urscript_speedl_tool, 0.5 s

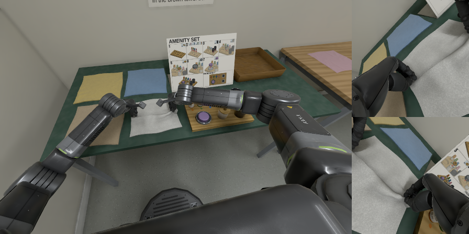R -13 563 478, 0 100 0, -36 0 93, 0, tips 18 39 123, 25 50 126, 6 48 123, -10 43 56, -22 42 51. L -221 562 435, 0 100 0, 5 0 -100, 0, tips 16 -54 119, 25 -51 125, 5 -42 118, -10 -43 56, -22 -42 51. Base. Head -12 52. Camera 595, 0 80 60, 100 0 0

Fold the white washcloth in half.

speedl(in_tool([0.000, 0.000, 0.000, 0.00, 0.00, 0.00]), a=5) # right
rq_move(255) # right
set_thumb([0.001, 0.002, 0.001]) # right
set_index([0.000, 0.000, 0.000]) # right
set_middle([0.000, -0.002, 0.000]) # right
set_ring([0.000, 0.000, 0.000]) # right
set_little([0.000, 0.000, 0.000]) # right
speedl(in_tool([0.005, 0.006, -0.001, 0.00, 0.00, 0.00]), a=5) # left
rq_move(169) # left
set_thumb([-0.008, 0.095, 0.032]) # left
set_index([0.009, -0.068, 0.015]) # left
set_middle([0.002, -0.056, 0.015]) # left
set_ring([0.001, 0.005, 0.014]) # left
set_little([-0.001, 0.002, 0.012]) # left
set_base([0.000, 0.000, 0.000])
set_head([0.00, 0.00])
